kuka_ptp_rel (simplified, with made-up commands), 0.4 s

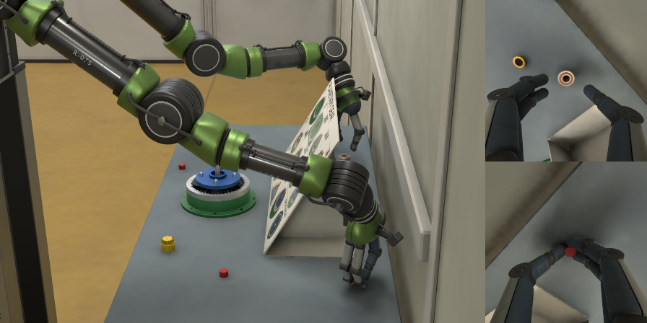R joints 3 48 27 40 -60 103, 743 -197 17, 0 0 -100, -53 -85 0, 5, tips 0 -9 144, 12 11 146, -12 16 147. L joints 24 38 53 39 -79 104, 679 418 58, 0 0 -100, 67 -74 0, 51, tips 0 35 145, 12 -34 146, -12 -33 147. Torso joints 668. Base. Camera 748 -1570 852, -16 91 -39, 99 16 -2

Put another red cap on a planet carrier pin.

R: PTP_REL {A1 0.06, A2 -3.17, A3 9.36, A4 -2.03, A5 -4.77, A6 4.36}
R: GRIP(0.0)
R: SET_thumb({thumb_x 0.0, thumb_y -3.6, thumb_z 2.0})
R: SET_index({index_x 0.0, index_y 2.3, index_z 2.0})
R: SET_middle({middle_x 0.0, middle_y 1.8, middle_z 1.0})
L: PTP_REL {A1 0.03, A2 -0.16, A3 0.34, A4 0.00, A5 -0.13, A6 0.07}
L: GRIP(51.5)
